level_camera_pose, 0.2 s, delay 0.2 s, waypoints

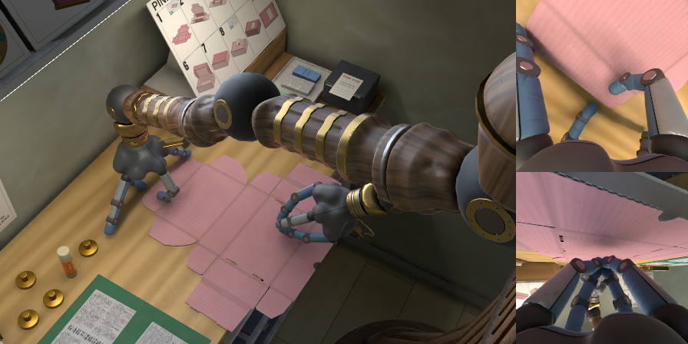R 104 1137 804, -75 64 17, -60 -54 -58, 0, tips 0 -8 180, 10 1 181, -1 9 181, -11 0 179. L -216 1183 916, 10 99 -7, 83 -12 -54, 37, tips 0 30 162, 144 0 160, -1 -27 159, -146 0 157. Base. Camera 1983, 3 77 64, 100 -4 0
R526784451425564517440446442000t500500500i500500500m500500500r500500500 L446796479510599493583488446037t500500500i500500500m500500500r500500500 B500500500

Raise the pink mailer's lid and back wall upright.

R526784451426565517440446442000t500524484i465499474m501465474r531500477 L447804478510599493583488446042t500501500i502500498m502494506r501500500
